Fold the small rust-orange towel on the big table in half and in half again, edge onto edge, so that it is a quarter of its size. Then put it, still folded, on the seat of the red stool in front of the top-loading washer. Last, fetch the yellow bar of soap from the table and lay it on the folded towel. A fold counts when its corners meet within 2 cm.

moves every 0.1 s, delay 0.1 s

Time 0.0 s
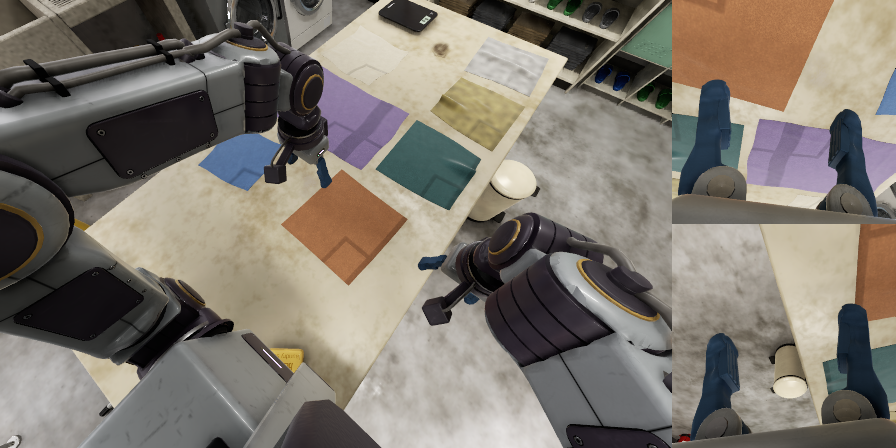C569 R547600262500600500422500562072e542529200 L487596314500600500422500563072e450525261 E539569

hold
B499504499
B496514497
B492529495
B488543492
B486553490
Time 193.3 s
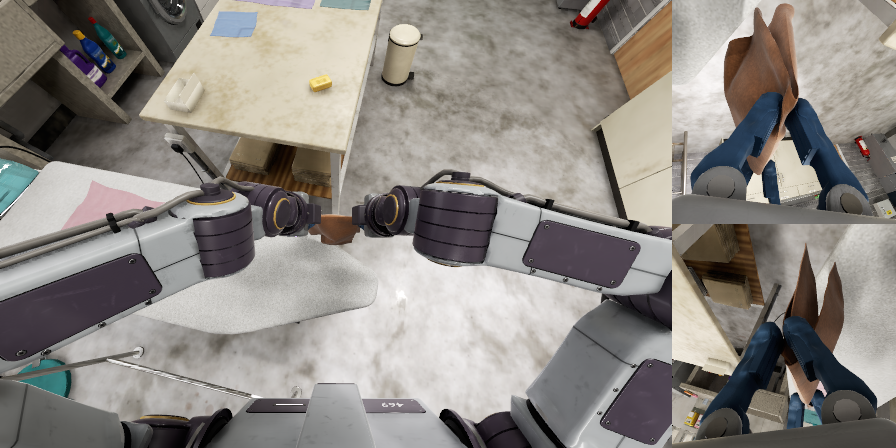C569 R514610295477591533500534406001e578552256 L487608295523591533501466594003e435532238 E500569

R500476500e500474501 L500476500e500473502
R500485500e500481502 L500484500e501480503
R500493500 L500493500
hold
hold
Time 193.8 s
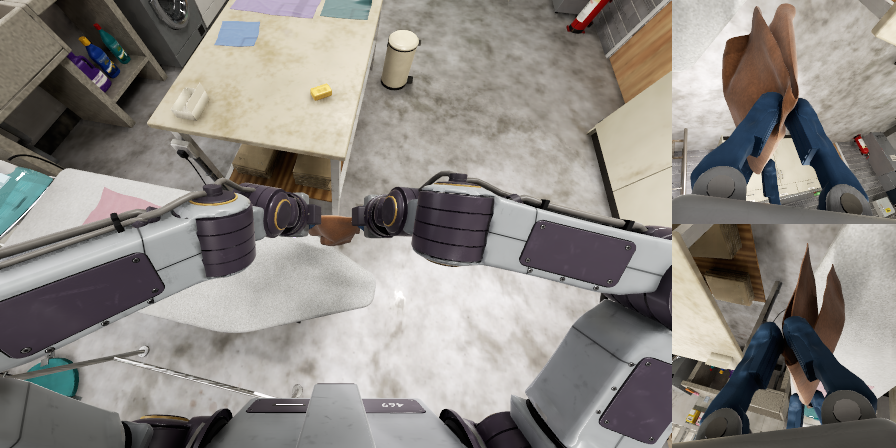C569 R514611295477591533500534406001e578553256 L487610295523591533501466594003e435532239 E500569

hold
hold
hold
B503501499
B508503499
B514506498
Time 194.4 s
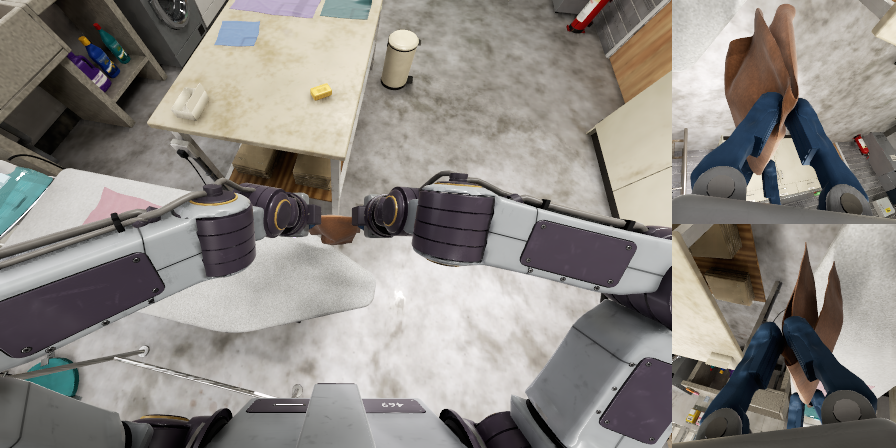C569 R514611295477591533500534406001e578553257 L488610295523591533501466594003e434532240 E500569

B518508498
B522510497
B526511497
B530513496
B535515496
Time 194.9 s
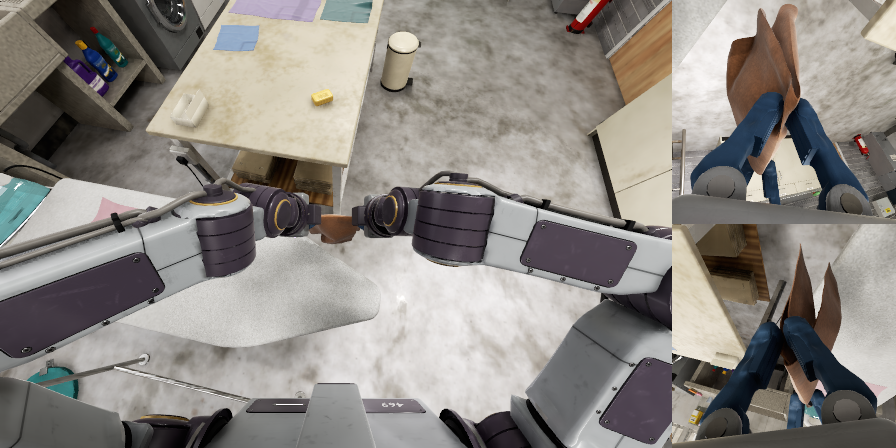C569 R514611295477591533500534406001e577553258 L487610295523591533501466594003e434532241 E500569

B539517495
B542518495
B545519494
B549521494
B553523493
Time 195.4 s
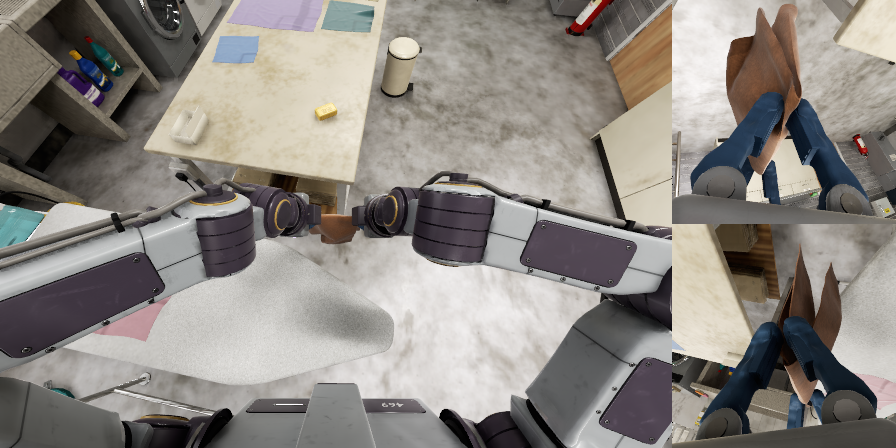C569 R514611295477591533500534406001e577553259 L488610295523591533501466594003e434532242 E500569

B556524493
B559525493
B561526492
B563527492
B566528492
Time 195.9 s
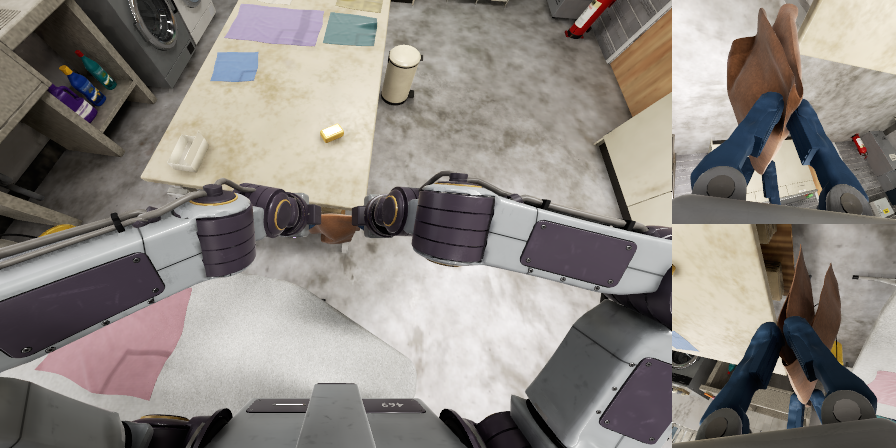C569 R514611295477591533500534406001e577553259 L487610295523591533501466594003e433532242 E500569

B568528492
B569529491
B570530491
B571531491
B572531491
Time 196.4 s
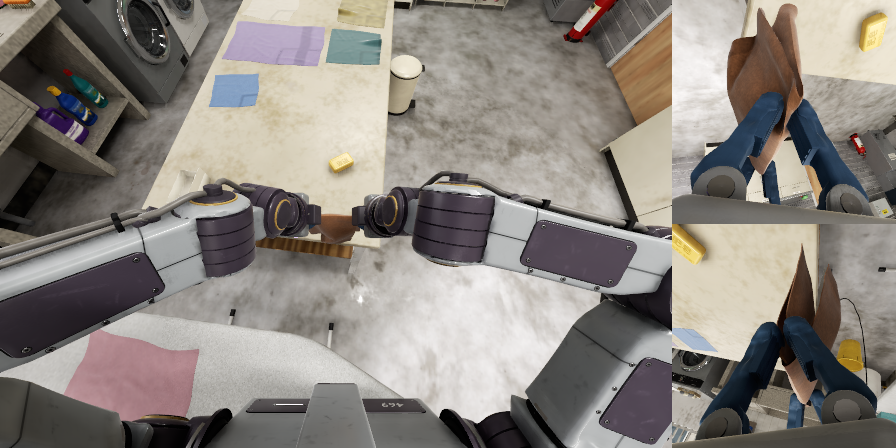C569 R514611295477591533500534406001e577553260 L487610295523591533501466594003e433532243 E500569

B573530491
B573530491
B573531491
B572531491
B572530491
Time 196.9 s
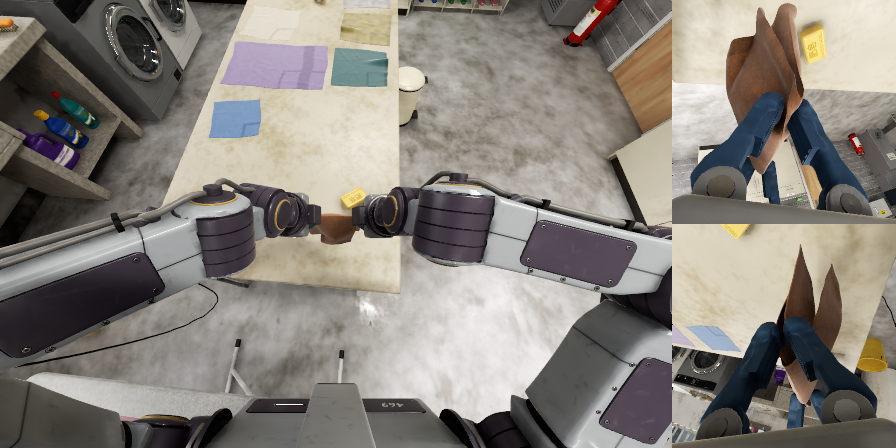C569 R514611295477591533500534406001e577553260 L487610295523591533501466594003e433532243 E500569

B571530491
B570530491
B568529491
B566528491
B564527492
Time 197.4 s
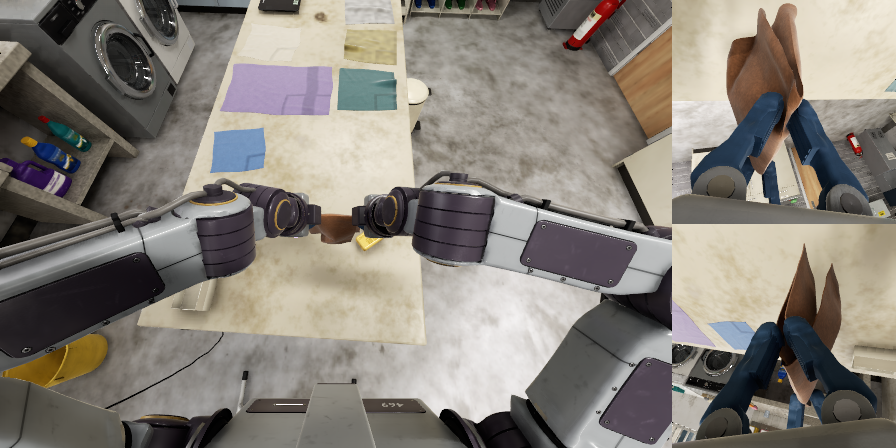C569 R513611295476591533500534406001e577553259 L487610295523591533501466594003e434532242 E500569

B561526492
B559525493
B556524493
B553523493
B550521494
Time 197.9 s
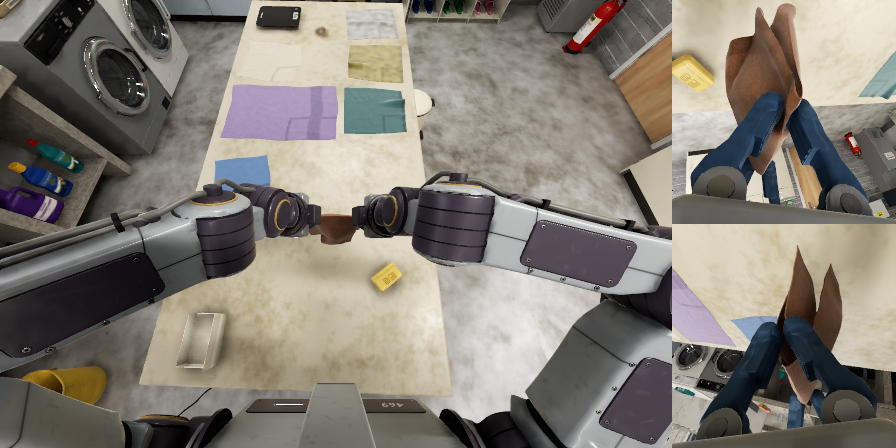C569 R514611295477591533500534406001e577553258 L487610295523591533501466594003e434532242 E500569

B547520494
B543518495
B539517495
B535515496
B532514496
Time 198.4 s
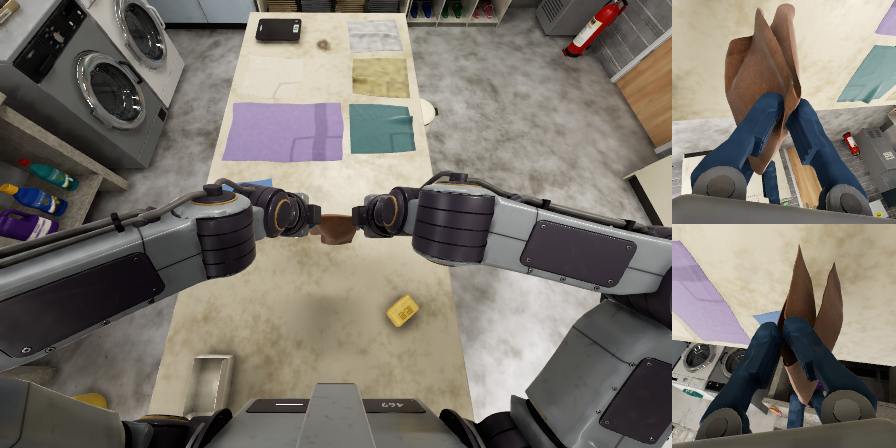C569 R514611295477591533500534406001e578553256 L487610295523591533501466594003e435532239 E500569

B527512496
B523510497
B518508498
B514506498
B509504499
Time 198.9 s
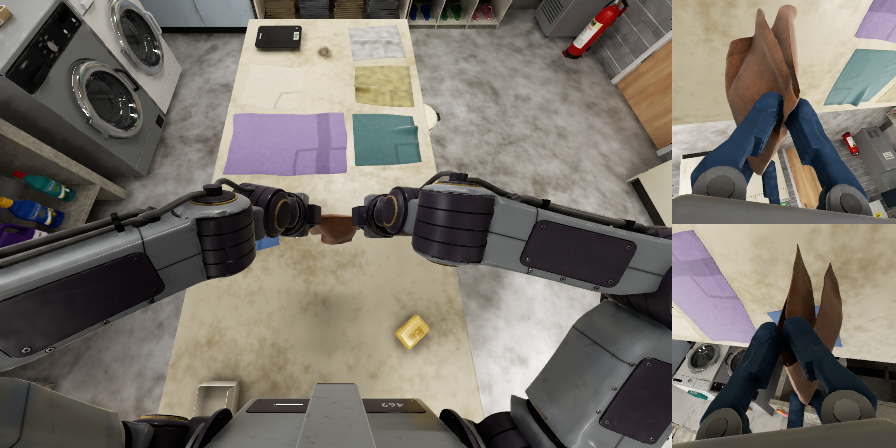C569 R514611295477591533500534406001e578553257 L487610295523591533501466594003e435532239 E500569

B505502499
hold
hold
hold
hold
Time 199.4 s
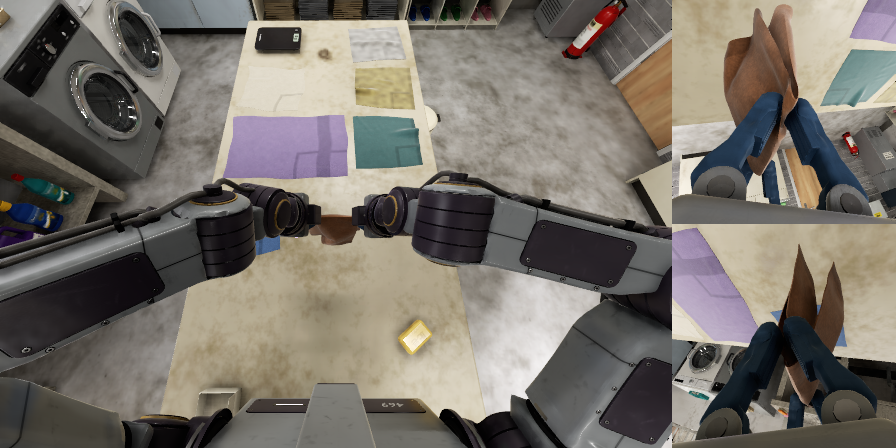C569 R514611295477591533500534406001e578553256 L487610295523591533501466594003e435532239 E500569

hold
hold
hold
hold
hold
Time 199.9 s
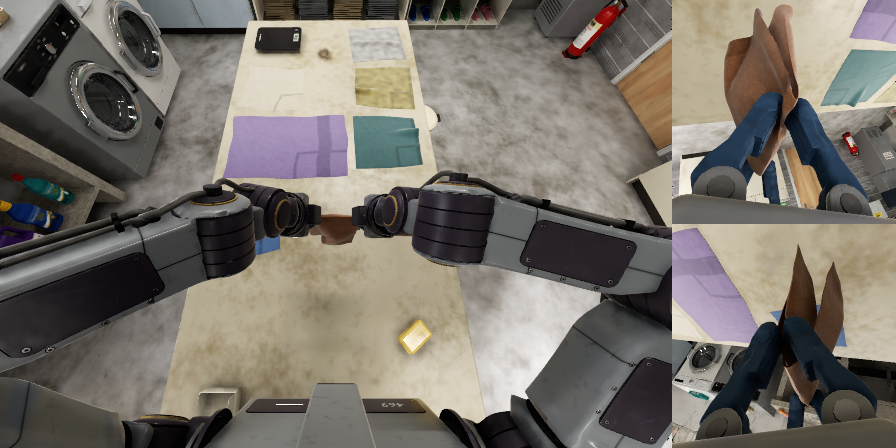C569 R514611295477591533500534406001e578553256 L487610295523591533501466594003e435532239 E500569

hold
hold
hold
hold
hold
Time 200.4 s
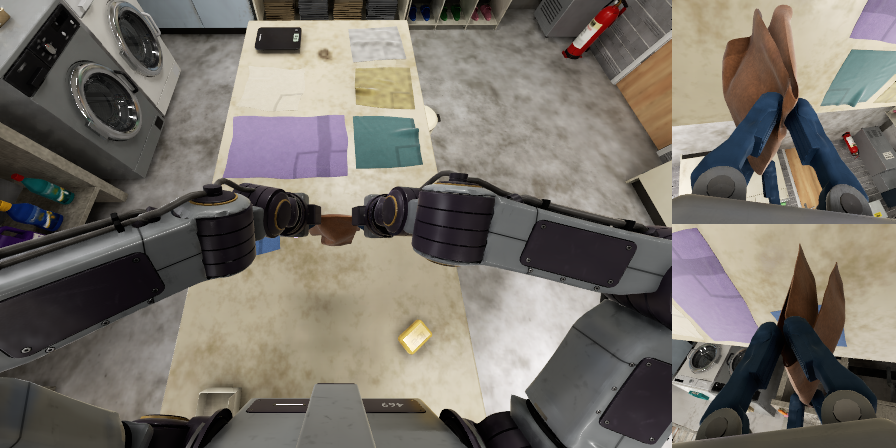C569 R514611295477591533500534406001e578553256 L487610295523591533501466594003e435532239 E500569

hold
hold
hold
hold
hold
hold
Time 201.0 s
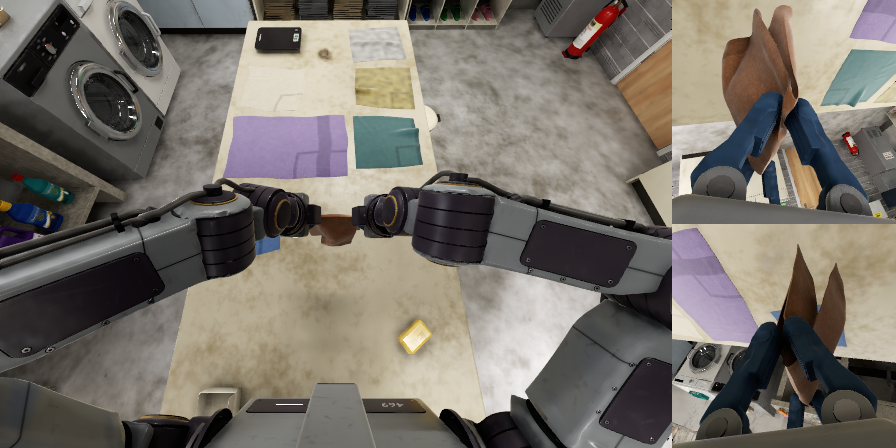C569 R514611295477591533500534406001e578553256 L487610295523591533501466594003e435532239 E500569

hold
hold
hold
hold
hold
hold
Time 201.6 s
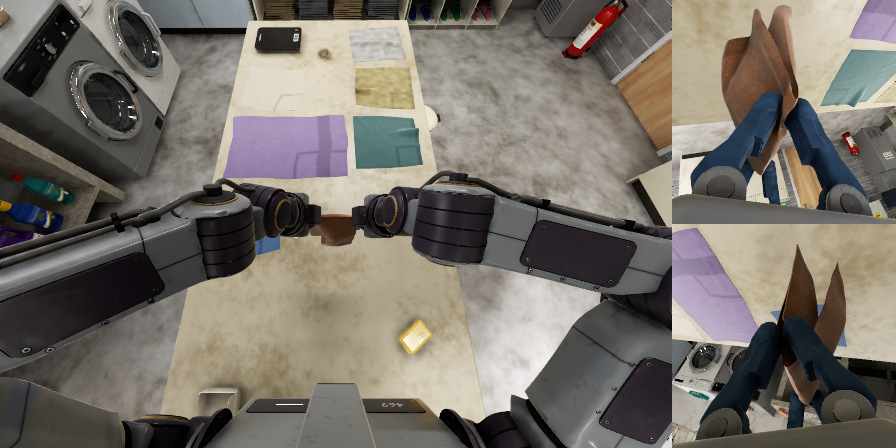C569 R514611295477591533500534406001e578553256 L487610295523591533501466594003e435532239 E500569

hold
hold
hold
hold
hold
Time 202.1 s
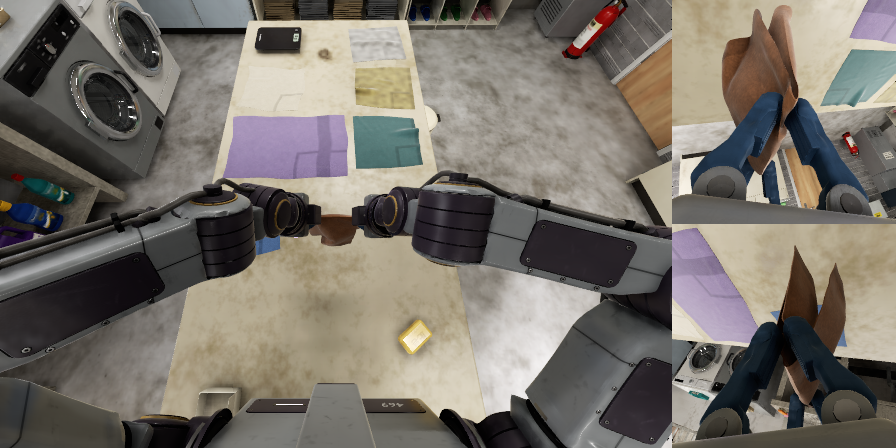C569 R514611295477591533500534406001e578553256 L487610295523591533501466594003e435532239 E500569

hold
hold
hold
hold
hold
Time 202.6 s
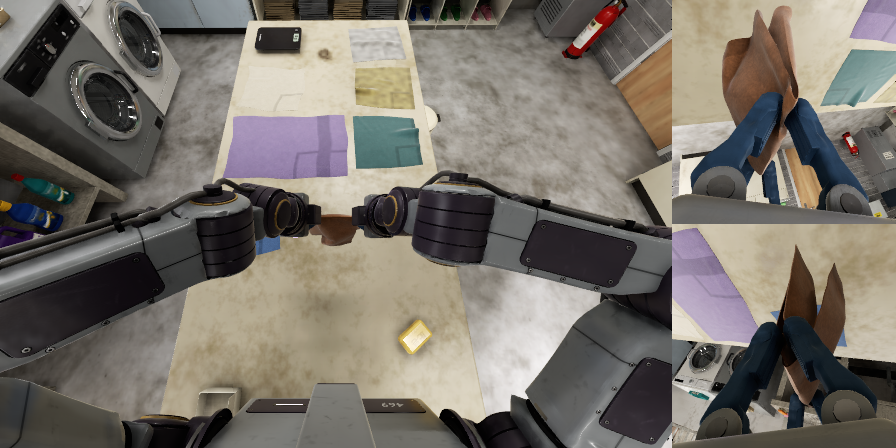C569 R514611295477591533500534406001e578553256 L487610295523591533501466594003e435532239 E500569

hold
hold
hold
hold
hold
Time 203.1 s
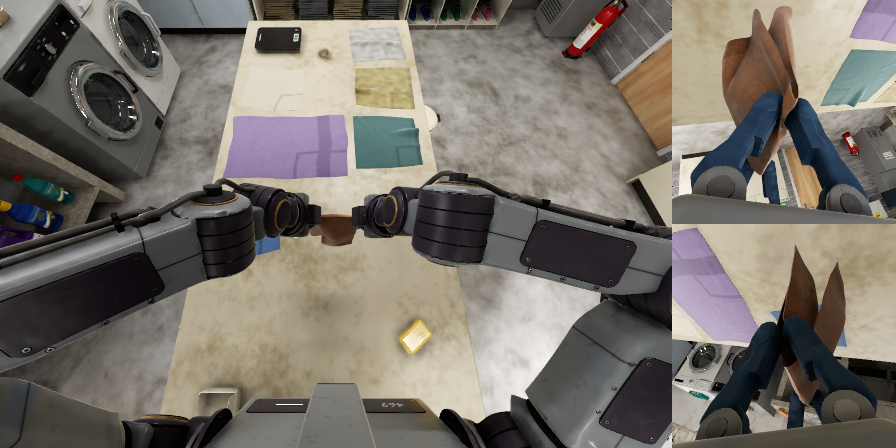C569 R514611295477591533500534406001e578553256 L487610295523591533501466594003e435532239 E500569

hold
R500500500500500500519
hold
hold
hold
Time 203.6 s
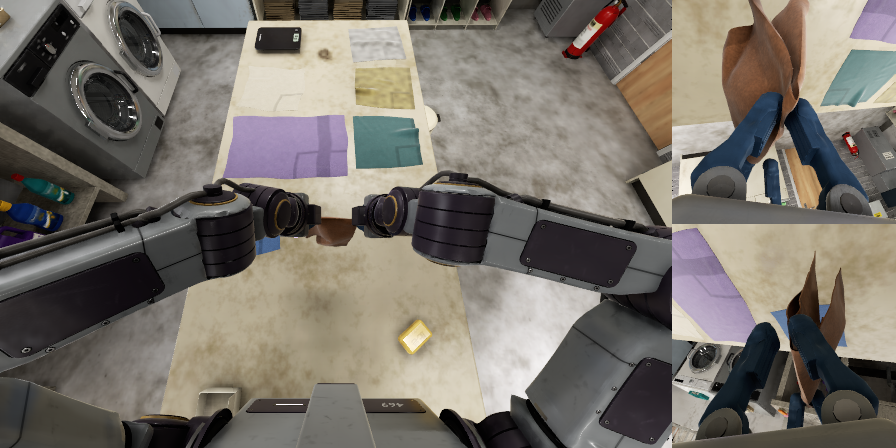C569 R514611295477591533500534406016e578553256 L487610295523591533501466594003e435532239 E500569

R500500500500500500509
R505500499499499502500
R513499499497498506500
R521500498494497511500
R525503497492495515500
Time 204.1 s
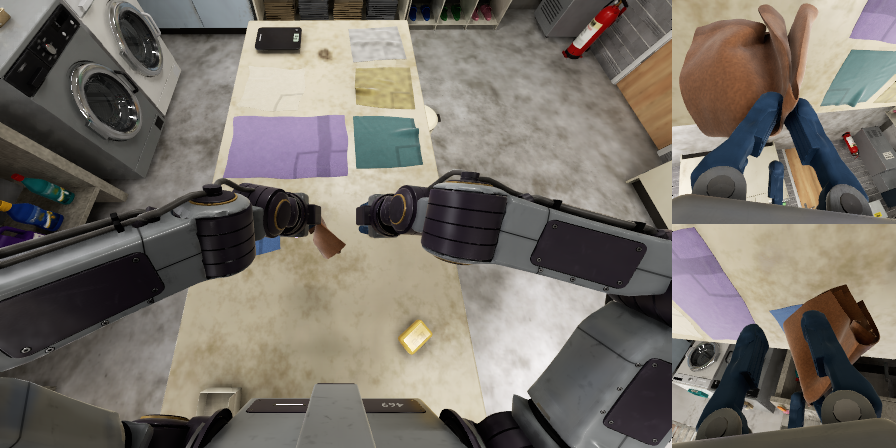C569 R517611295471591530500531405025e584555255 L487610295524591533501466594003e435532239 E500569

R523510496491495518500
R518519496491495520503
R512526496491495521500
R508530496492496522504
R507530496492496522500
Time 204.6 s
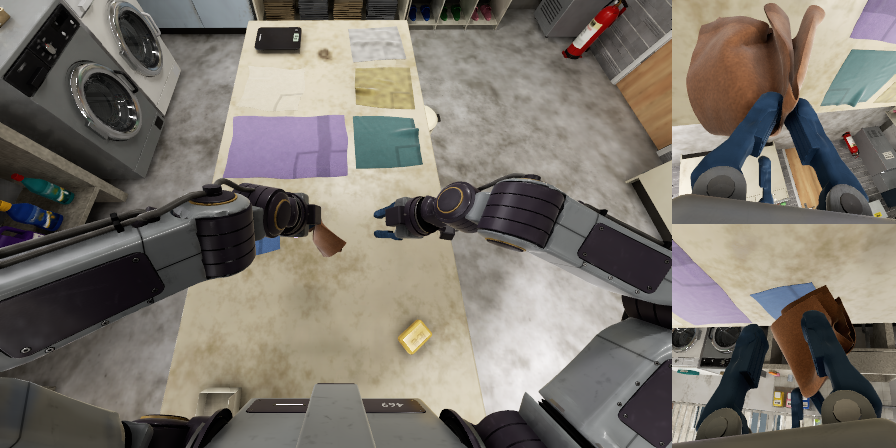C569 R524618293446582516500519402029e600569249 L487610295523591533501466594003e435532239 E500569

R506530496493496521500
R506527497493497520500
R505524497494497518500
R505518498496498513500
R503511498498499508500
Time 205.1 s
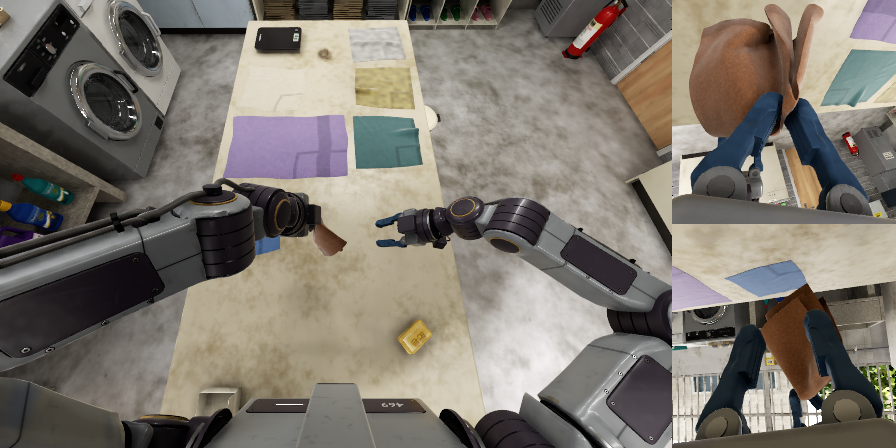C569 R526629292425566506501510400029e608581245 L487610295523591533501466594003e435532239 E500569

hold
hold
hold
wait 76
Le494505506
Le489508510
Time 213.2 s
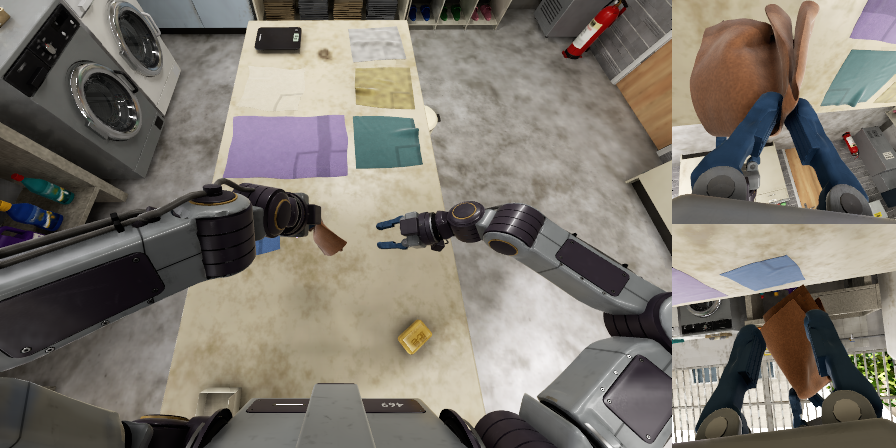C569 R526630291423564506500509400029e608582244 L487610295523591533501466594003e434532239 E500569

R499499502499500501500 L500499500500496500500e489509511
R499499503499500502500 L500497501500491500500e496506508
R498498505499500503500 L500496502500485500500
R498498505499500504500 L500495502500480500500
R497498506499499505500 L500494502500478500500
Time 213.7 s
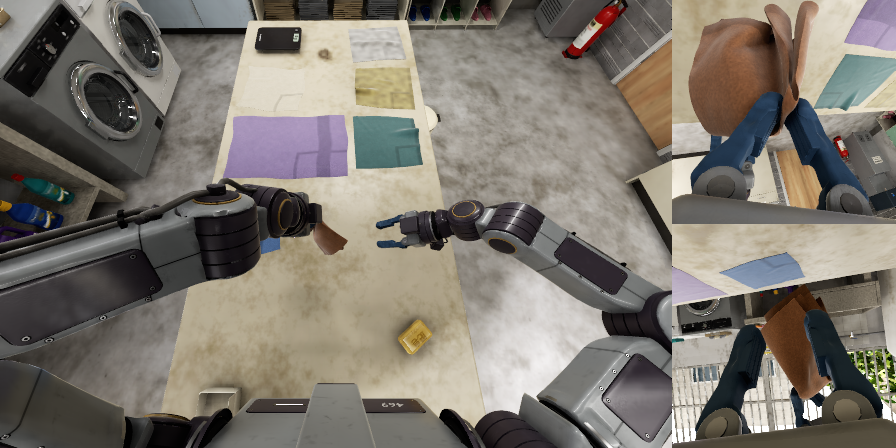C569 R526630292422562505500508400029e608583245 L487609295520592535491466594003e433534242 E500569

R497497507498499506500 L501494502500477500500
R497497507498500506500 L501494502500476500500
R497497507498500506500 L501494502500476500500
R497497507499500505500 L500493502501476500500
R497498507499500505500 L500493502501476500500
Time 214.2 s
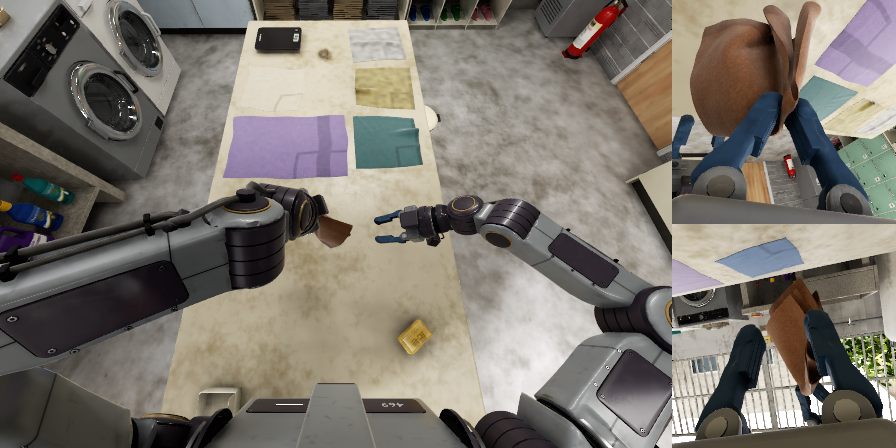C569 R525629295417556503500506400029e607584246 L488606296508592539460466585003e440533241 E500569

R497498507499500506500 L500493502500476501500
R498498507498500506500 L500494501500476500500
R498497507499500506500 L500494501500476500500
R498497507499500505500 L500494501500476500500
R497497507499500505500 L500493501500476500500
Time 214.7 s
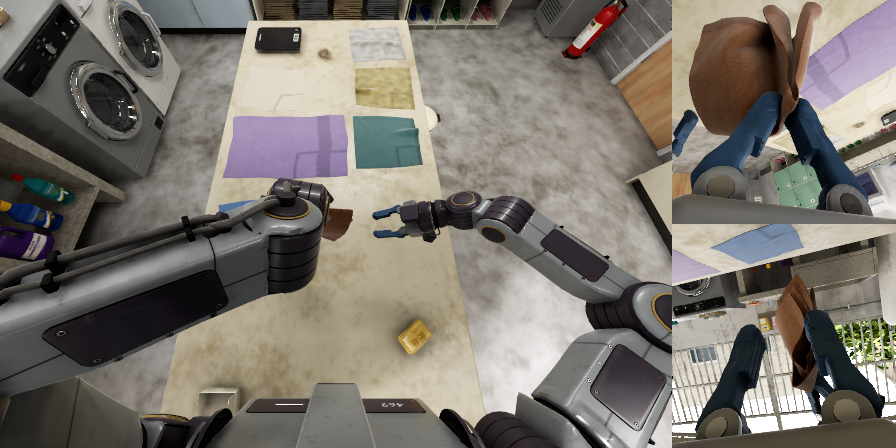C569 R523628298413549502500504400029e606586248 L487604297494591540434466567003e449532240 E500569

R497497507498500506500 L501493501500476500500
R497497507498500506500 L501494501500476500500
R497498507498500506500 L500494501500476501500
R497497507499500505500 L500494501500476501500
R497497507499500505500 L500494501501476500500
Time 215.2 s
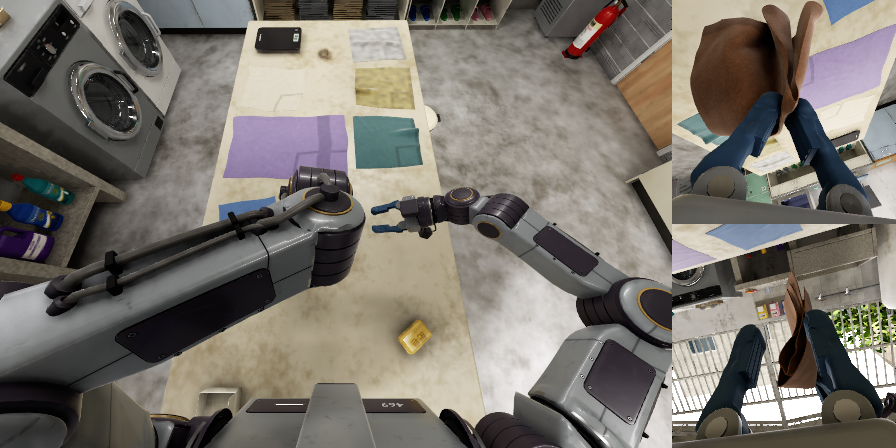C569 R522626301409542500500501400029e604588249 L488601297479592534414466538003e458534240 E500569

R497498506499500505500 L501494501501478500500
R498498506499500505500 L501495501501480500500
R499498505499500505500 L501496500500483500500e517509504
R499498504 L500497500500486500500e513509505
R499499503499500502500 L500498500500491500500
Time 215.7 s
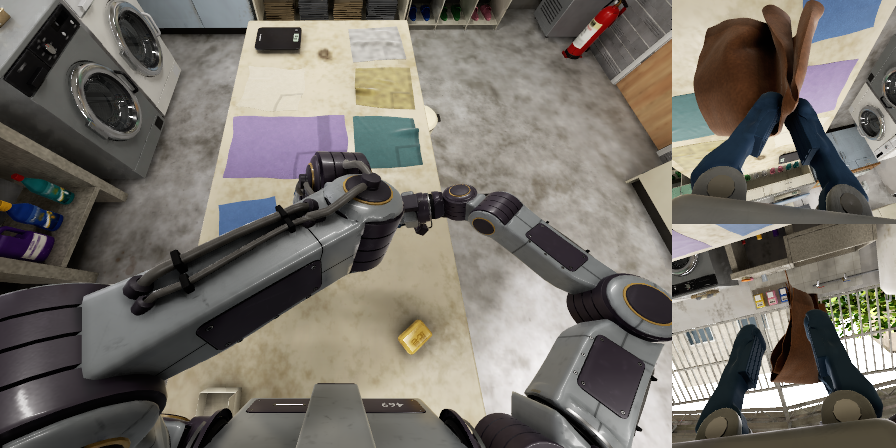C569 R521625303407536500500500400029e603590250 L488599297471591528407466515003e465537241 E500569

hold
L500499500500498500500
hold
L500500500
hold
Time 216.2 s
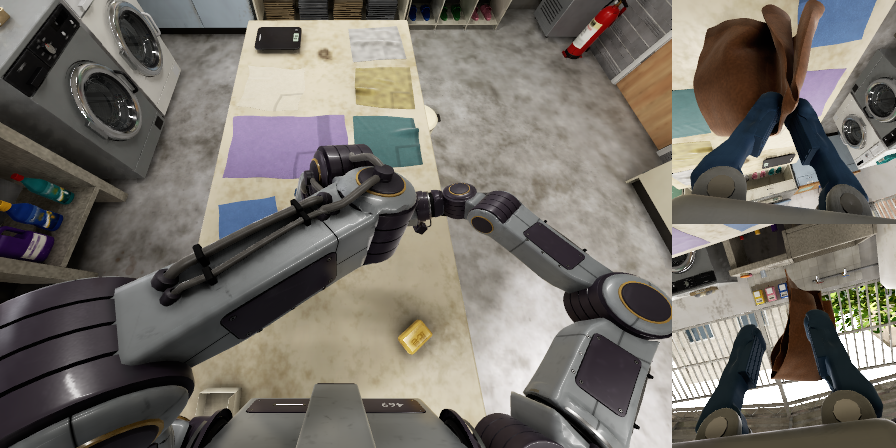C569 R521625304406535499500499400029e603590251 L488598297470592526406466509003e466537241 E500569

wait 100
R493500500500500506493 L497498500
R486501499500500512500 L494496500
R478502499500500518500 L490493500e495493494
R474502499500500522500e490536503 L488492500e494492492
R472502499500500524500e486542503 L487491500
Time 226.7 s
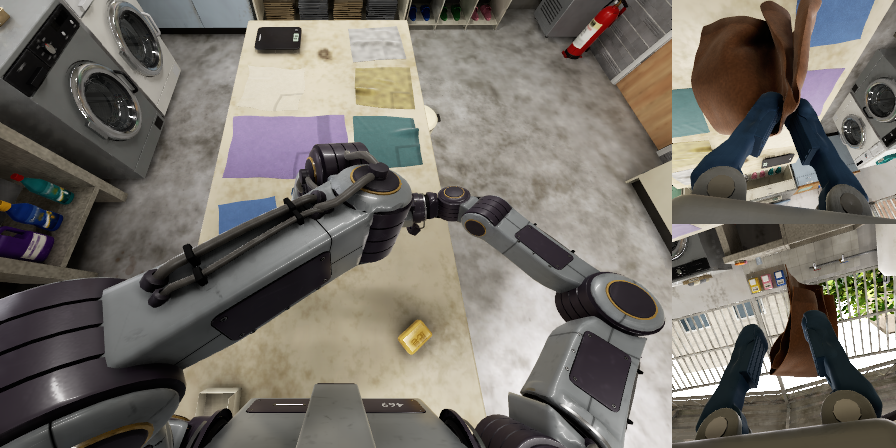C569 R516625304403523499501499400022e601597252 L486597297470592527406466509003e465536240 E500569

R472502498500501525500 L487492500
R472502498500501525500 L486491500
R472502499500501525500 L486492500
R472502499500501526500 L486491500
R471502499500501526500 L487491500
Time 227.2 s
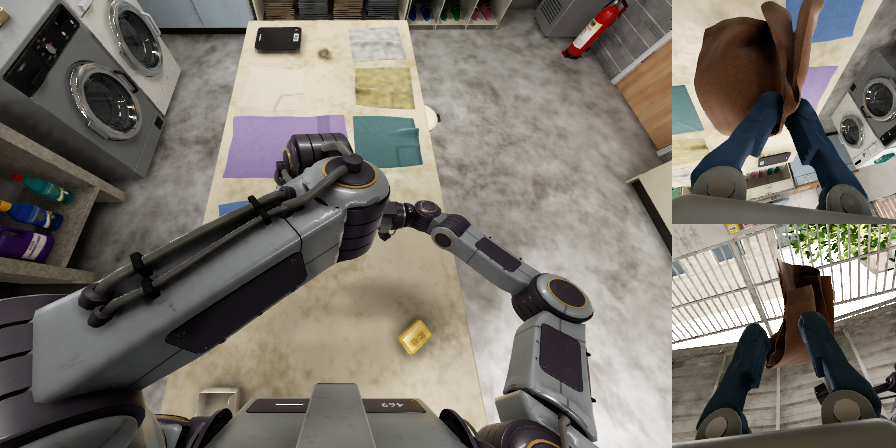C569 R504626303401485499501500400022e592614253 L480593297470592527406466509003e461533238 E500569

R472503498500501526500 L487491500
R473503498500501525500 L487491499
R475503498500501523500 L488492500
R477502499500501521500 L489493500
R481502499500500517500 L491494500
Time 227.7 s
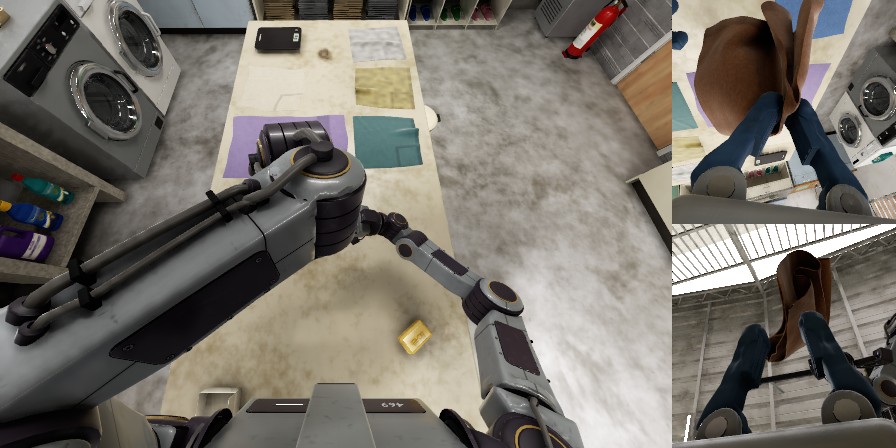C569 R494627303410456499501500400022e575629252 L475590297470592526406466509003e458531236 E500569

R485502499500500514500 L493495500
R490501499 L495497500
hold
hold
hold
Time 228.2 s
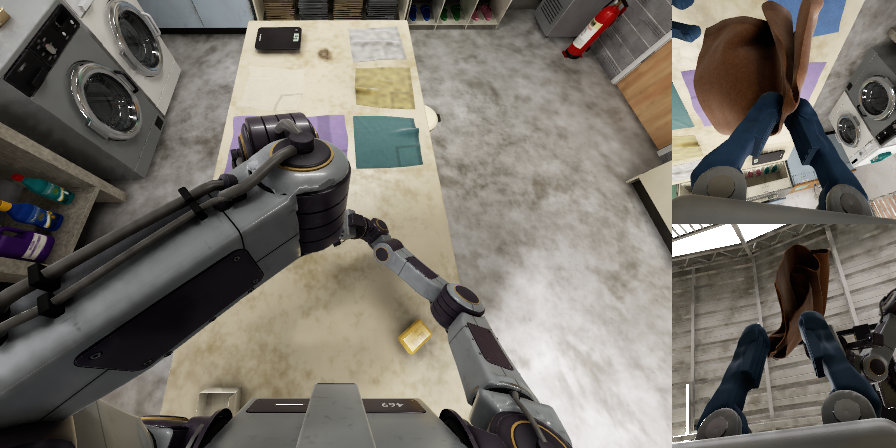C569 R489627303418443499501501400022e566634251 L473588297470592526406466509003e457531236 E500569

hold
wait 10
R496498500
R492496500499500501500
R487493500
R484492500
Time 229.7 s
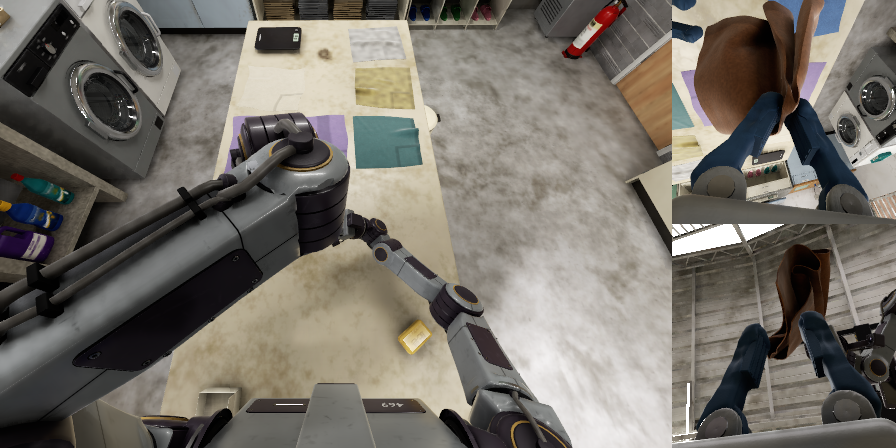C569 R487626303418442500500500400022e565634251 L473588297470592526406466509003e456531236 E500569

R484492500
R485492500
R486493500
R488494500
R492496500
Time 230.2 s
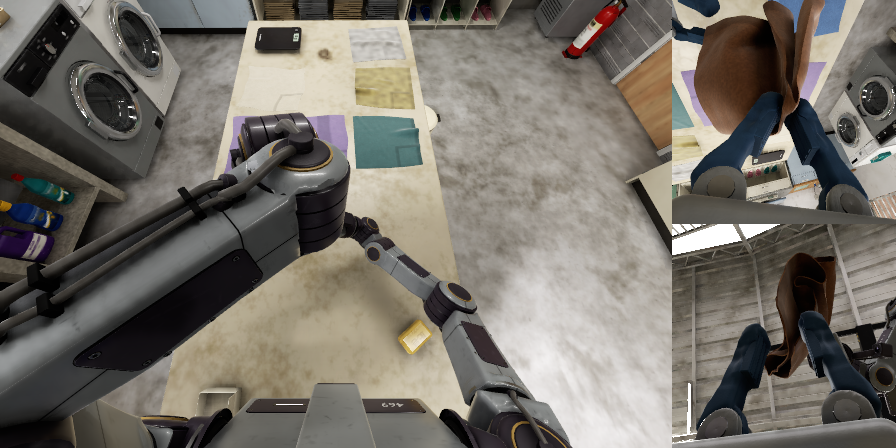C569 R481624303419442500500500400022e561633253 L473588297470592526406466509003e457531236 E500569

hold
hold
hold
R500500500500500500478
hold
hold
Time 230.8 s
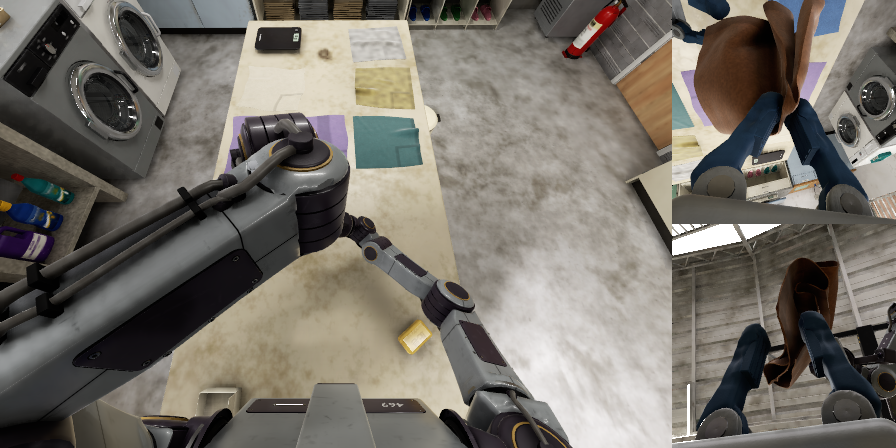C569 R480623303418442500500500400022e561632253 L473588297470592526406466509003e456531236 E500569

hold
hold
hold
hold
hold
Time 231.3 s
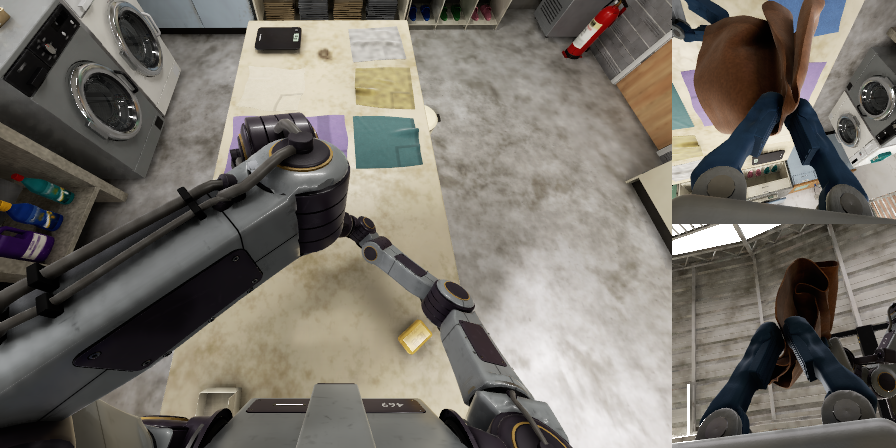C569 R480623303419442500500500400001e561632253 L473588297470592526406466509003e456531236 E500569

hold
hold
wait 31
R505497501500500494500 L501500500
R511493501500500488500 L501501501
R518489502500500482500 L502502501
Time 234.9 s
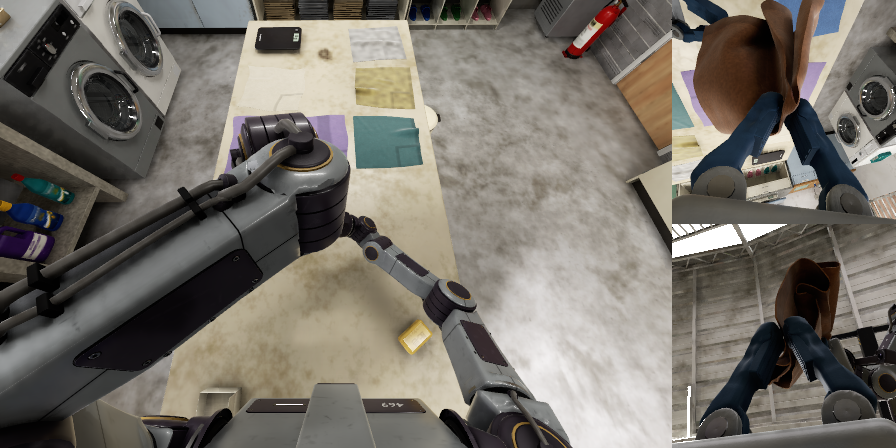C569 R481622303416446500500500400001e565631254 L473588297470592526406466509003e457531236 E500569

R523488501500500479500 L502503502
R524487501500500476500e552463506 L502503502
R525487501500500475500e549459504 L501503502
R525486501501500475500 L502503502
R525486501501500475500 L502504501500502501500
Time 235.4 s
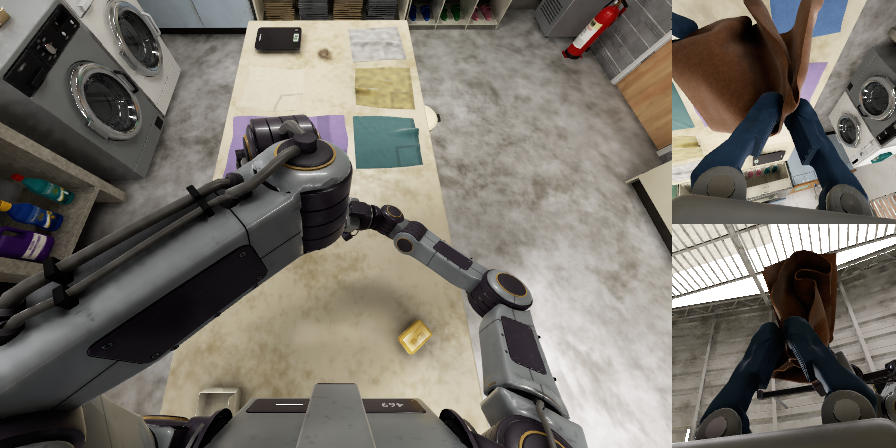C569 R490617303403475500500499400001e585616257 L473590298470592526406466509003e457531236 E500569

R522484501501500475500 L502505501500506501500
R519483501500500475500 L502506502500510500500
R516483501500500475500 L502507502500514500500
R514482501500499475500 L501507502500516500500
R513482501500499474500 L502507502500517500500
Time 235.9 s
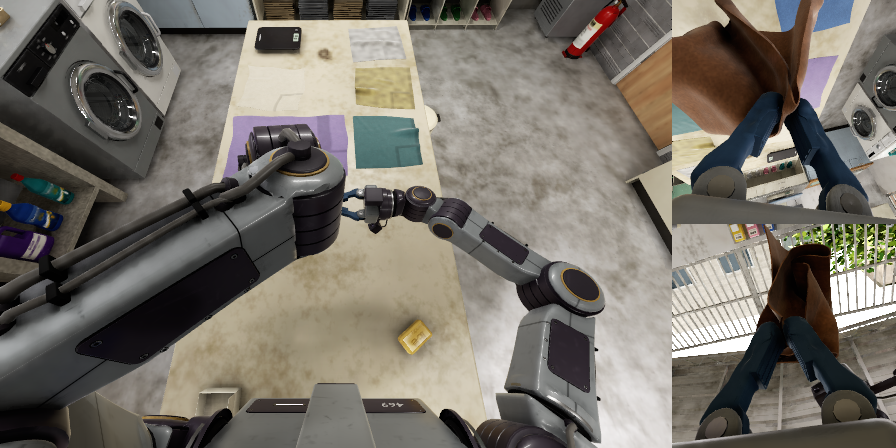C569 R498610304400510501499500400001e595597257 L474592299473591531409465522003e454531237 E500569

R513482501500499474500 L502507502500517499500
R512482500500500476500 L502507502500517499500
R512483500500500478500 L502506501500516500500
R511486500500500481500 L502505501500514500500
R509488501500500484500 L501504501500511500500
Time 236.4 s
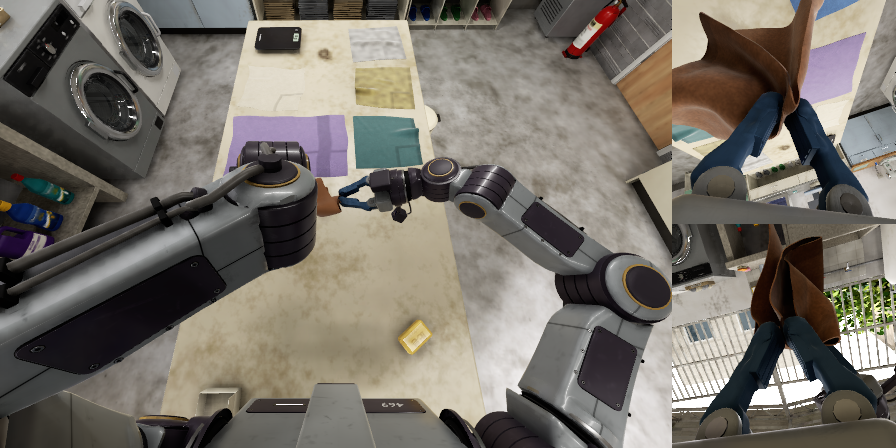C569 R503603304409541500500500400001e595580257 L475595300481591536416466542003e448530237 E500569

R505492501500500489500 L501503501500507500500
hold
hold
R500500500
hold
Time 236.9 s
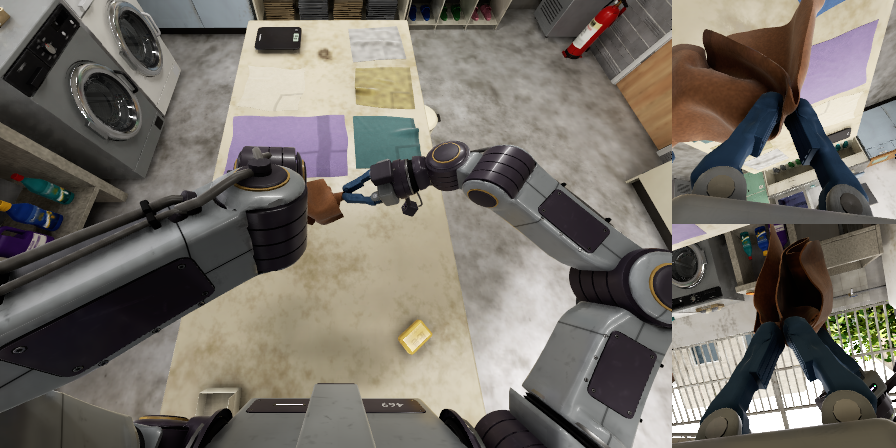C569 R504601304413550500500500400001e593575258 L475596300483591537419466547003e447530237 E500569

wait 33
L500500500500500500522
hold
hold
hold
hold
hold
